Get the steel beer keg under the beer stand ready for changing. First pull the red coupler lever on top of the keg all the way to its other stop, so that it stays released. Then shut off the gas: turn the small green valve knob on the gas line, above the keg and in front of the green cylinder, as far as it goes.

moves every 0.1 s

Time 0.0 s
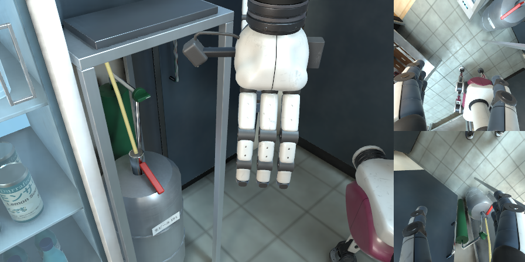C539 R537585470500600499492499400126t500425645i523574647m500574647r477574647e583463465 L521572336500600501507499600126t500576645i523426647m500426647r477426647e578456331

hold
R500504500 L500504500
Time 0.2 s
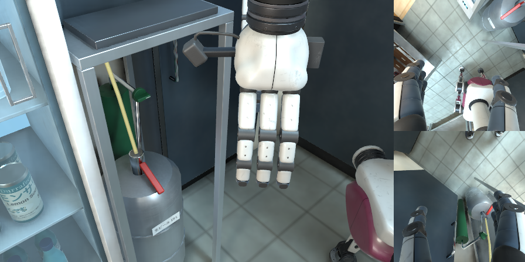C539 R537585470500600499492499400126t500425645i523574647m500574647r477574647e583463465 L521572336500600501507499600126t500576645i523426647m500426647r477426647e578456331

R500513500500500499500e495510508 L499515500500500498500e494512521
R500523500500500498500e491518512 L498534500500500495500e482527528
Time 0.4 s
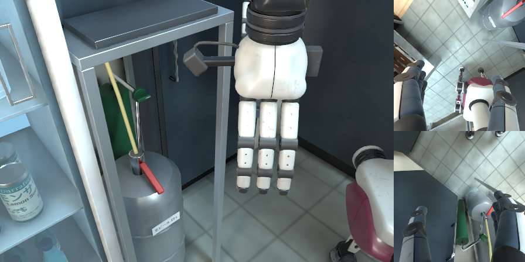C539 R538589470501600499492499400126t500425645i523574647m500574647r477574647e582465466 L522577336502600501507499600126t500576645i523426647m500426647r477426647e576458335

R499531501499500498500e486522504 L496555502499500492500e467541519
R499543499499500495500e474531495 L496567500499500490500e457549508
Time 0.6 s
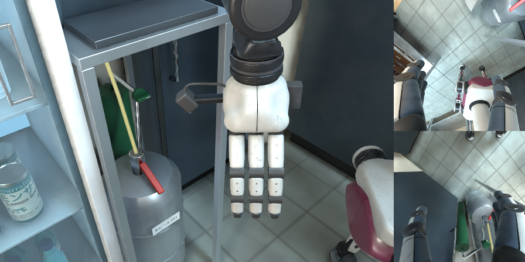C539 R537597470503600498492498400126t500425645i523574647m500574647r477574647e579470467 L521590336509600500507499600126t500576645i523426647m500426647r477426647e569467339

R502549499500500493500e466539496 L500563498499500490500e459548504
R503549500500500492500e468539500 L501552500499500492500e467541503
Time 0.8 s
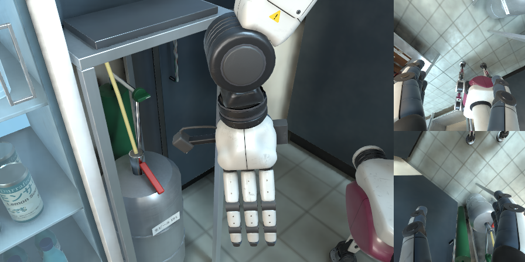C539 R538608470509600498492499400126t500425645i523574647m500574647r477574647e571478466 L521604336517599500507499600126t500576645i523426647m500426647r477426647e560478340

R504542501499500493500e474535502 L502543501499500493500e474534503
R506540499499500494500e475535502 L504541500499500494500e475535502
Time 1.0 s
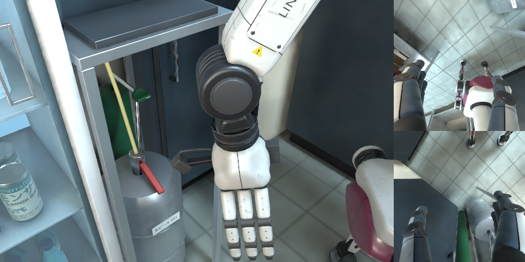C539 R539617470514599497492499400126t500425645i523574647m500574647r477574647e566486466 L522612336521598499507500600126t500576645i523426647m500426647r477426647e554485341

R506545499499500493500e473539503 L504547499499500493500e473539502
R505542500499500493500e475536502 L504543500499500493500e476536502
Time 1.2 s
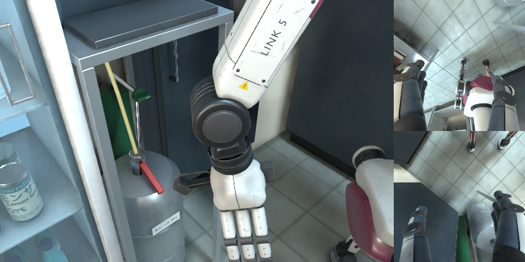C539 R541627470520598497491498400126t500425645i523574647m500574647r477574647e560494467 L523623336527596498507500600126t500576645i523426647m500426647r477426647e548494341

R504527500500500495500e484525501 L504528500500500495500e484525502
R503509499e494510500
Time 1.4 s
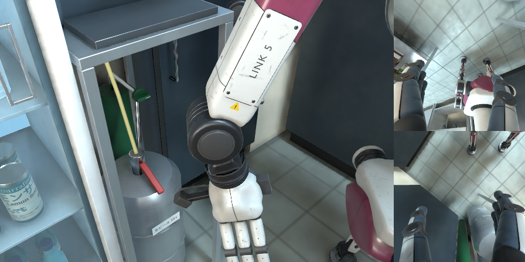C539 R541631470523597497491499400126t500425645i523574647m500574647r477574647e556500467 L524627336529596498507500600126t500576645i523426647m500426647r477426647e544499341

Re499502500 L501502499
hold
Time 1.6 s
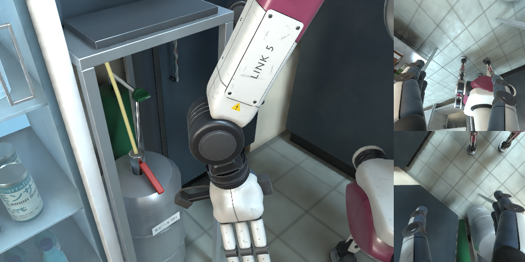C539 R541631470522597497491499400126t500425645i523574647m500574647r477574647e556500467 L524627336529596498507500600126t500576645i523426647m500426647r477426647e544500341

hold
hold
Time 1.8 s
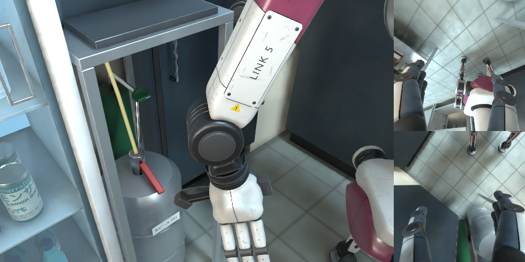C539 R541631470523597497491499400126t500425645i523574647m500574647r477574647e556500467 L524627336529596498507500600126t500576645i523426647m500426647r477426647e544500341

L499503501t500499500i500501500m500501500r500501500
L494511503502503504500t500491500i500509500m500509500r500509500
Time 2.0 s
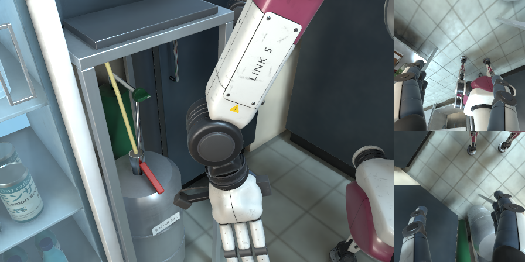C539 R541631470523597497491499400126t500425645i523574647m500574647r477574647e556500467 L523628336529596499507499600126t500575645i523427647m500427647r477427647e544500341

L487520506505506507500t500488500i500512500m500512500r500512500
L482526510507509510500t500489500i500511500m500511500r500511500
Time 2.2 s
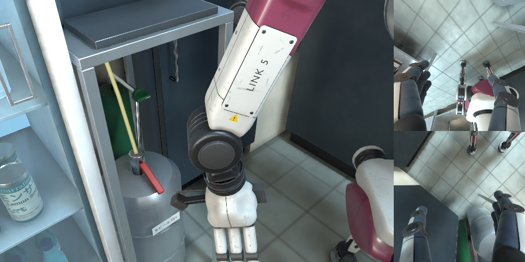C539 R541631470523597497491499400126t500425645i523574647m500574647r477574647e556500467 L520633338523597501513496599113t500566645i523436647m500436647r477436647e542502340

L478528515508510512500t500491500i500511500m500511500r500511500
L476526521508511514500t500493500i500511500m500511500r500511500
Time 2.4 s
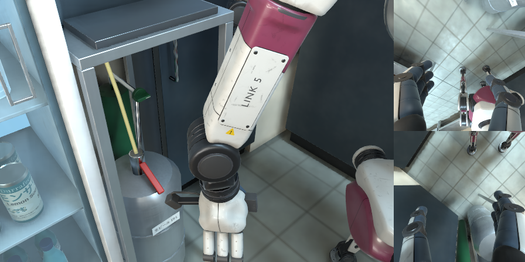C539 R541631470523597497491499400126t500425645i523574647m500574647r477574647e556500467 L514639341514599505521492597102t500562646i523442647m500442647r477442647e539506337

L476524525508511514500t500494500i500511500m500511500r500511500
L477522529509511514500t500494500i500511500m500511500r500511500
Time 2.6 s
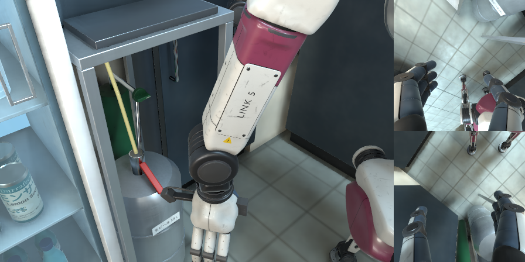C539 R541631470523597497491499400126t500425645i523574647m500574647r477574647e556500467 L509644347505599510530489595092t500558646i523449647m500449647r477449647e537510335

L477520532509510514500t500493499i500504500m500504500r500504500
L478518536508510514500t500492499i500504500m500504500r500504500
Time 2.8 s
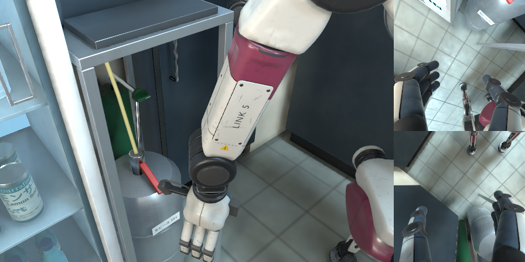C539 R541631470523597497491499400126t500425645i523574647m500574647r477574647e556500467 L504648354497599516538486591084t500554645i523453647m500453647r477453647e534514333

L478516539508510514500t500491500
L479515540509511514500t500496501i500504500m500504500r500504500
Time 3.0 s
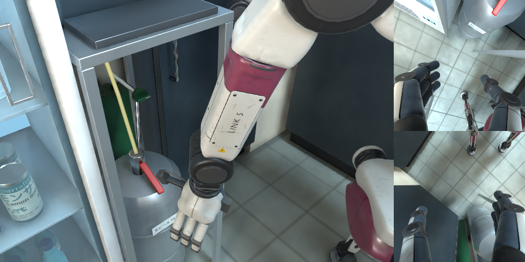C539 R541631470523597497491499400126t500425645i523574647m500574647r477574647e556500467 L499651363489597522546486587079t500550645i523454647m500454647r477454647e532519333

L480514541509511514500t500499500i500501500m500501500r500501500
L480514541509510514500t500499500i500501500m500501500r500501500
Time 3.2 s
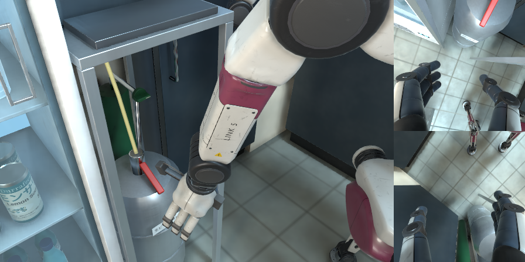C539 R541631470523597497491499400126t500425645i523574647m500574647r477574647e556500467 L494654372481594529555485582077t500550646i523455647m500455647r477455647e530524332

L480513540509510515500t500487499i500506500m500506500r500506500
L480514538509510515500t500497500i500500499m500500499r500500499
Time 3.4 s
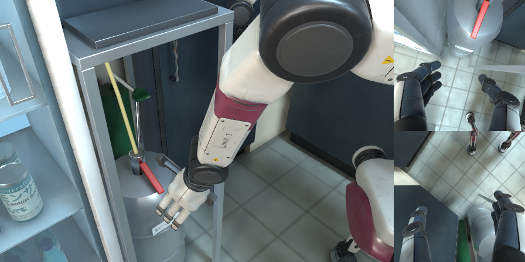C539 R541631470523597497491499400126t500425645i523574647m500574647r477574647e556500467 L490657380474590536562487577069t500545645i523458647m500458647r477458647e529530331

L482514538509510514500t500493500i500503500m500503500r500503500
L483514536509510514500t500503500i500497500m500497500r500497500
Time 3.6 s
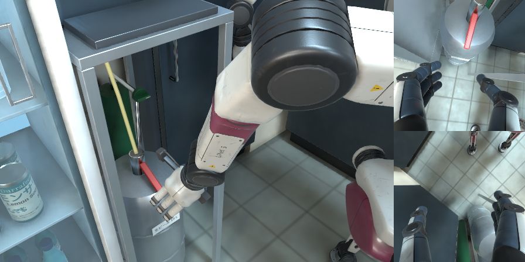C539 R541631470523597497491499400126t500425645i523574647m500574647r477574647e556500467 L486660388469584543569489572068t500543646i523458647m500458647r477458647e527538329

L483514533509510515500
L484516529509510515500
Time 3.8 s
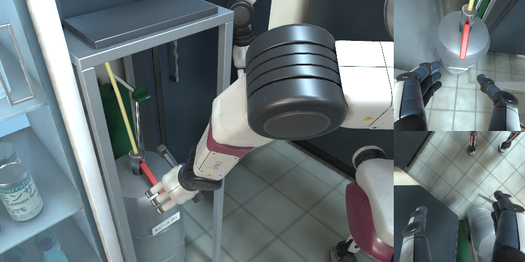C539 R541631470523597497491499400126t500425645i523574647m500574647r477574647e556500467 L482663395464578551575492566072t500545645i523456647m500456647r477456647e526547327

L486517525509509514500
L489514518508507511500
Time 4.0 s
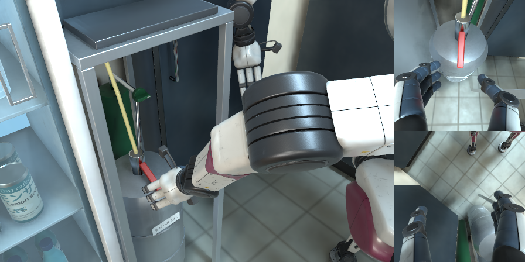C539 R541631470523597497491499400126t500425645i523574647m500574647r477574647e556501467 L479665399461573556579495562073t500546645i523456647m500456647r477455647e526558324

L492510511505505508500
L496505504503503505500
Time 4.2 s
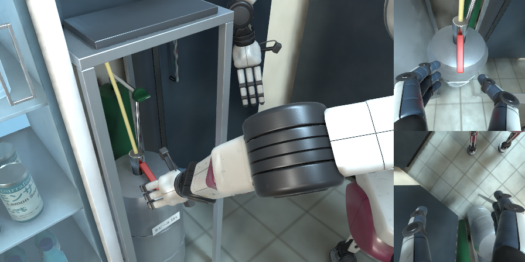C539 R541631470523597497491499400126t500425645i523574647m500574647r477574647e556500467 L477667402459568561582498558073t500546645i523455647m500455647r477455647e527565321

L499502501
hold
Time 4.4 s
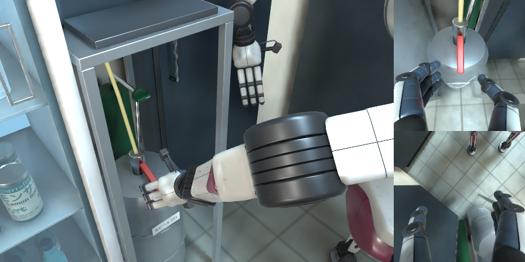C539 R541631470523597497491499400126t500425645i523574647m500574647r477574647e556500467 L477668402458567561582498557073t500546645i523455647m500455647r477455647e528567320

hold
hold
L495509509t500492500i500508500m500508500r500508500
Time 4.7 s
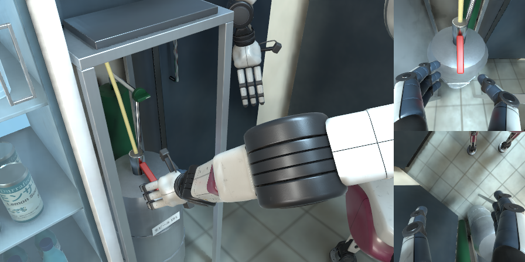C539 R541631470523597497491499400126t500425645i523574647m500574647r477574647e556501467 L477668402458567561582498557073t500546645i523455647m500455647r477455647e528568320

L490517517t500489500i500512500m500512500r500512500
L489520519t500489500i500512500m500512500r500512500
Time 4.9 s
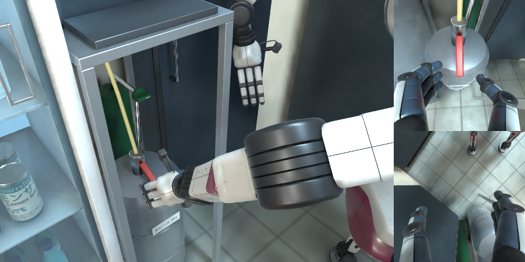C539 R541631470523597497491499400126t500425645i523574647m500574647r477574647e556501467 L475671406459567562582498557062t500541645i523461647m500461647r477461647e529573323

R500500500 L490516515t500488500i500512500m500512500r500512500
L492512511t500488500i500512500m500512500r500512500
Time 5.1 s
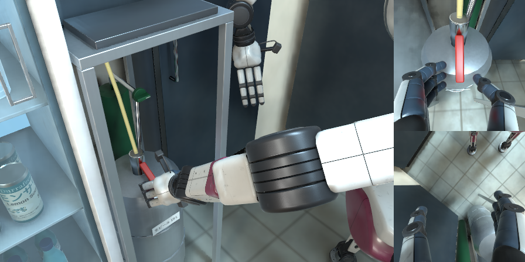C539 R541631470523597497491499400126t500425645i523574647m500574647r477574647e556501467 L473675409459567562582498557050t500535646i523468647m500468647r477468647e531578327

L495510508t500487500i500512500m500512500r500512500
L497506505t500487500i500513500m500513500r500513500
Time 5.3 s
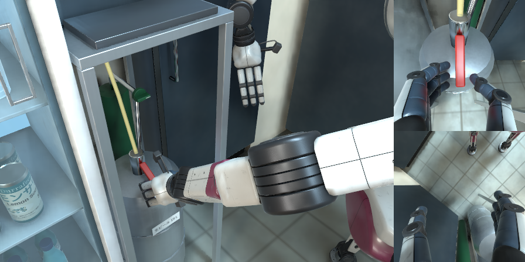C539 R541631470523597497491499400126t500425645i523574647m500574647r477574647e556501467 L472677411459567562582498557035t500528646i523475647m500475647r477475647e532581329

L498503503t500486500i500513500m500513500r500513500
Lt500495498i500503499m500503499r500503499
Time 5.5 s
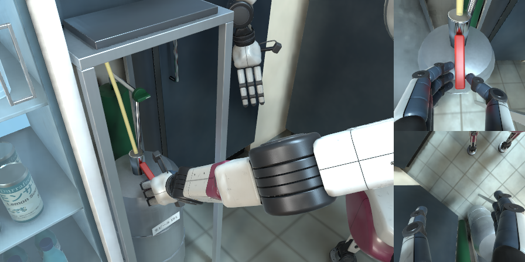C539 R541631470523597497491499400126t500425645i523574647m500574647r477574647e556501467 L471677412459567562582498557024t500523646i523481647m500481647r477481647e532583330

Lt500487495i500506498m500506498r500506498
Lt500478490i500512495m500510496r500509496
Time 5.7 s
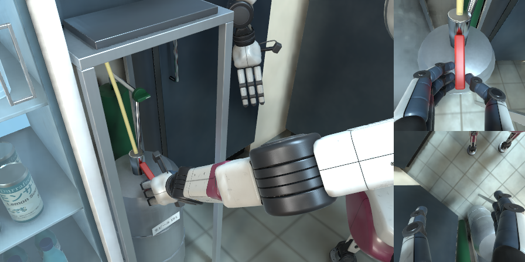C539 R541631470523597497491499400126t500425645i523574647m500574647r477574647e556501467 L471678412458567562582498557017t500519645i523483647m500484646r477485646e532583330

Lt500473486i500516494m500514494r500513495
L500500500t500475487m500514494r500510496
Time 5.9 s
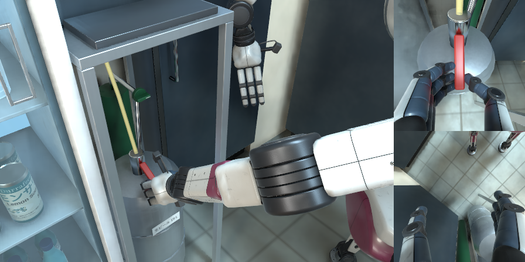C539 R541631470523597497491499400126t500425645i523574647m500574647r477574647e556501467 L471678412458567562582498557015t500517644i523483647m500484646r477488645e532583330

L500498499t500474487i500517493m500516494r500510496
L501493497
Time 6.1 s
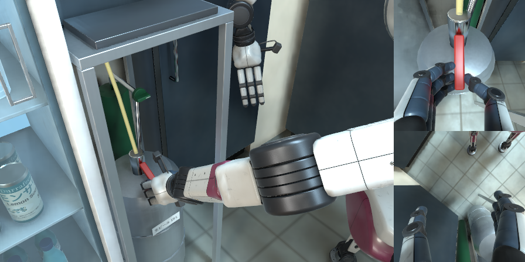C539 R541631470523597497491499400126t500425645i523574647m500574647r477574647e556501467 L471678412458567562582498558014t500516644i523483646m500485646r477489645e532583330

L502488496t500475487i500518493
L502484495r500507497
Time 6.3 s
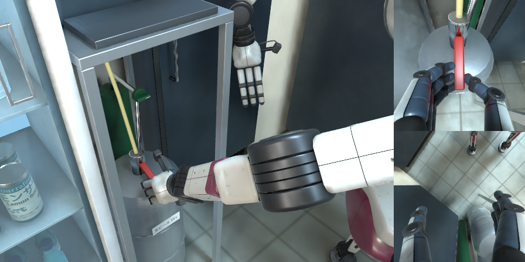C539 R541631470523597497491499400126t500425645i523574647m500574647r477574647e556501467 L472676411458567562582498558014t500516644i523483646m500484646r477491644e531579329

L501483496
L501484497i500513495r500504498
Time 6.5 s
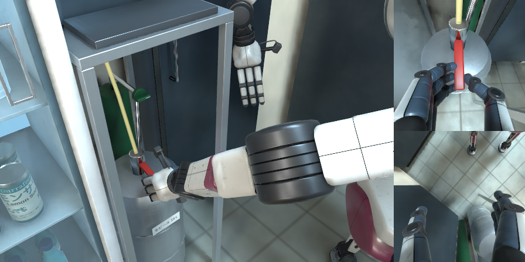C539 R541631470523597497491499400126t500425645i523574647m500574647r477574647e556501467 L472672411458567561582498558014t500516644i523486646m500484646r477494643e530575328

L500486499
L499488500t500475487m500517493r500500501
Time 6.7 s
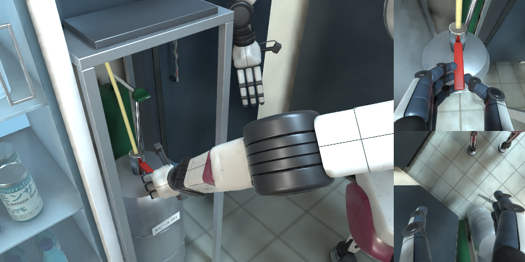C539 R541631470523597497491499400126t500425645i523574647m500574647r477574647e556501467 L473670411458567561581498558014t500516644i523486646m500484647r477495642e529572328

L498492500r500503499
Lt500476488i500508497m500520492r500505498
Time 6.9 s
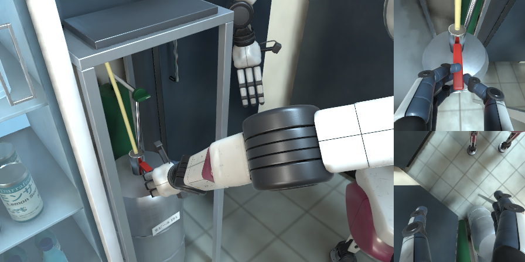C539 R541631470523597497491499400126t500425645i523574647m500574647r477574647e556501467 L473669411459568561582498558014t500514644i523497642m500482647r477495643e528571328

L497494499r500506497
Li500501500m500521492r500505498
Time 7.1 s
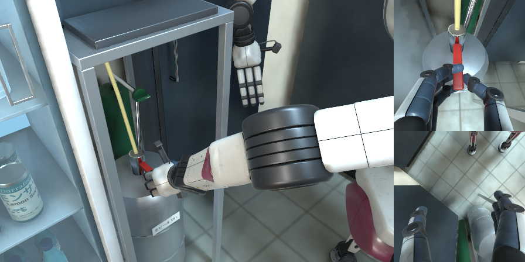C539 R541631470523597497491499400126t500425645i523574647m500574647r477574647e556500467 L473669411459568561582498557014t500514644i523499641m500482647r477496643e528570328

R501500500
L497495499t500483492m500516495r500503499
L499497501t500494498m500506499r500501500
L501500502500500500500t500501500i500499500m500499500r500499500
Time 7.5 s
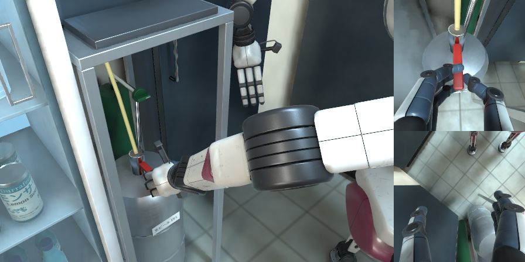C539 R541631470523597497491499400126t500425645i523574647m500574647r477574647e556500467 L473669411459567561582498557015t500515644i523499641m500482647r477496643e528571328

L502499501t500502500i500498500m500498500r500498500
L502497501t500503499i500496500m500497499r500497499
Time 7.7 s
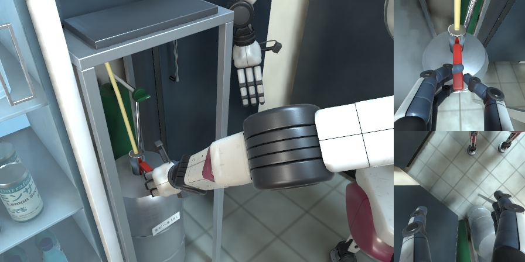C539 R542631470523597497491499400126t500425645i523574647m500574647r477574647e556500467 L473669411459567561582498558019t500516644i523498641m500480648r477494643e528570329

L502492500499502504500t500504499i500495500m500497499r500496499e498488504
L501486499498503510500t500513501i500481504m500490499r500482502e497482505
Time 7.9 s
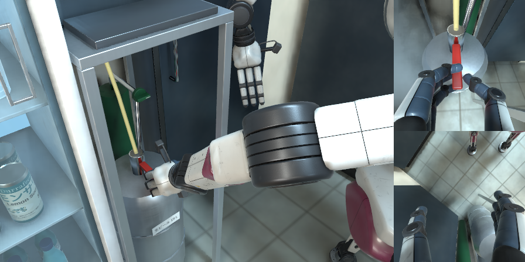C539 R541631470523597497491499400126t500425645i523574647m500574647r477574647e556501467 L474668411458567561582500557022t500518644i523496641m500478647r477490644e528569329

L500478500497505514500t500521501i500471505m500482499r500471501
L499472501497506517500t500521501i500475505m500482500r500473500
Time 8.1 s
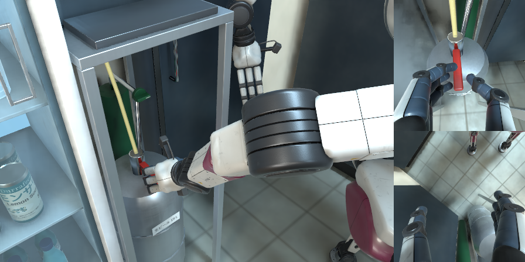C539 R541631470523597497491499400126t500425645i523574647m500574647r477574647e556500467 L473663411453563562584509554039t500526645i523482644m500470647r477476646e527564330

L500477501496507518500i500480502m500490499r500481500
L498478502496507518500i500488501m500497500r500493501
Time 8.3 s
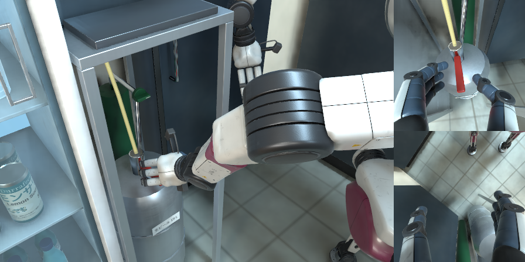C539 R542631470523597497491499400126t500425645i523574647m500574647r477574647e556501467 L473658411448559562584522549059t500537645i523468646m500460647r477460646e527560331

L497477503496507518500r500500501
L497477504497507518500
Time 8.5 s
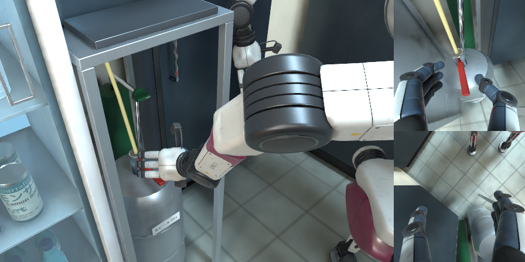C539 R542631470523597497491499400126t500425645i523574647m500574647r477574647e556501467 L472653412444554563583534544062t500540645i523462647m500460647r477459646e527556332

L497479505497507518500
L497479506497506518500
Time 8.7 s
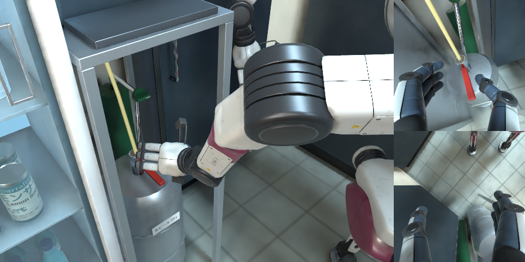C539 R542631470523597497491499400126t500425645i523574647m500574647r477574647e556501467 L472648413441547565580546539063t500541645i523461647m500460647r477460647e527554333

L498479507497506519500
L497480507497507519500
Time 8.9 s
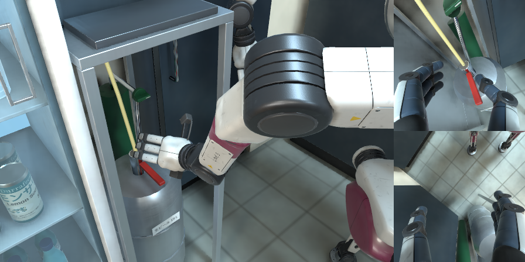C539 R542631470523597497491499400126t500425645i523574647m500574647r477574647e556501467 L471643414438541567574558534063t500541645i523461647m500460647r477460647e527552335

L497482509496507518500
L496483510496506518500
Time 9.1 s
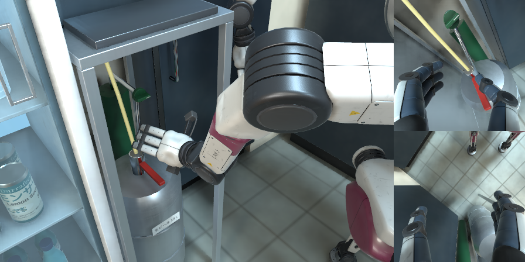C539 R542631470523597497491499400126t500425645i523574647m500574647r477574647e556501467 L470639416436534569567568528063t500541645i523461647m500460647r477460647e527551337

L497484511497506518500
L497486512497507518500
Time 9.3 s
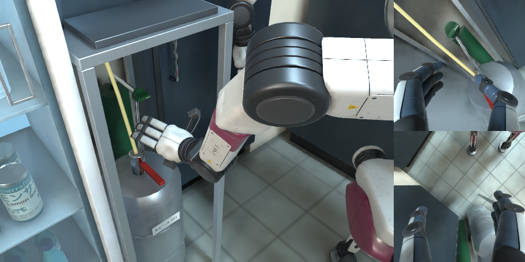C539 R542631470523597497491499400126t500425645i523574647m500574647r477574647e556501467 L470635418435528571559577523063t500541645i523461647m500460647r477460647e527551339

L498488512497507518500
L499488513497507519500
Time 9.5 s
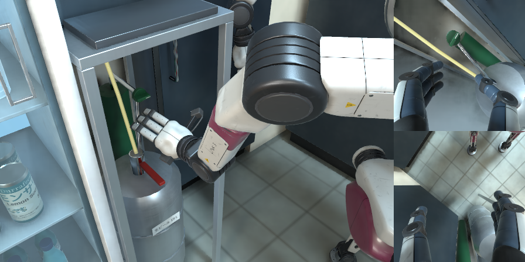C539 R542631470523597497491499400126t500425645i523574647m500574647r477574647e556501467 L469632421436521574549585518063t500541645i523461647m500460647r477460647e528552341

L499490513497506519500
L499491515497506518500
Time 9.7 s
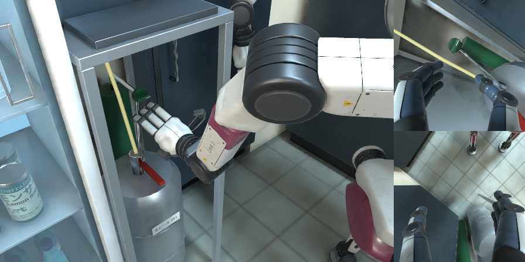C539 R542631470523597497491499400126t500425645i523574647m500574647r477574647e556501467 L469630424437514577537592514063t500541645i523461647m500460647r477460647e528553344

L500492515497507518500
L501493515497507517500
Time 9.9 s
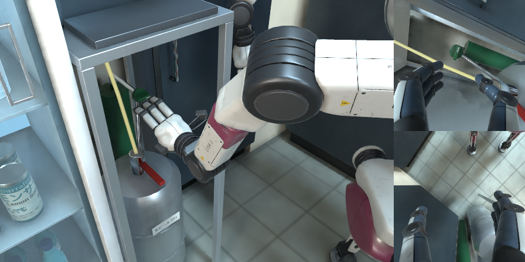C539 R542631470523597497491499400126t500425645i523574647m500574647r477574647e556501467 L469628427440508580525596510063t500541645i523461647m500460647r477460647e529555346

L502496511498505514500
L502497508499503510500
